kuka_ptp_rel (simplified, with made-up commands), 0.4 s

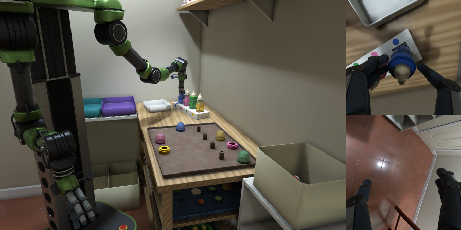R joints 14 -11 117 0 -103 0, 471 -319 830, 66 -17 -73, 71 -18 68, 126, tips 0 -75 146, 12 74 147, -12 74 147. L joints 87 44 59 -19 -68 -150, 83 915 931, 1 0 -100, -43 90 0, 57, tips 0 37 145, 12 -37 147, -12 -37 147. Torso joints 618. Base. Camera 994 -642 1350, -51 80 -32, 84 54 0

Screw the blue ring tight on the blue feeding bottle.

L: PTP_REL {A1 -1.23, A2 2.26, A3 -3.92, A4 -8.59, A5 -5.45, A6 16.13}
L: GRIP(66.0)
